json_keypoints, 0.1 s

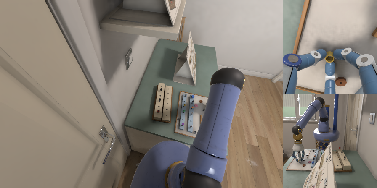R 565 -177 24, 0 0 -100, 13 99 0, 15, tips 0 -16 146, 13 8 147, -13 8 146. Base. Camera 11 172 783, 57 17 -80, 28 -96 0
{"arm": {"points": [565.5, -177.0, 144.1, 562.9, -194.3, 24.1, 567.4, -159.6, 24.1], "thumb": [0.0, -15.7, 146.3], "index": [13.2, 7.6, 146.6], "middle": [-13.4, 8.1, 146.4]}, "base": [0.0, 0.0, 0.000]}

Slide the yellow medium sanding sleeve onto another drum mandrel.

{"arm": {"points": [565.5, -177.0, 144.1, 563.4, -190.3, 24.1, 566.9, -163.6, 24.1], "thumb": [0.0, -11.7, 146.3], "index": [9.2, 4.6, 146.7], "middle": [-9.4, 5.1, 146.4]}}
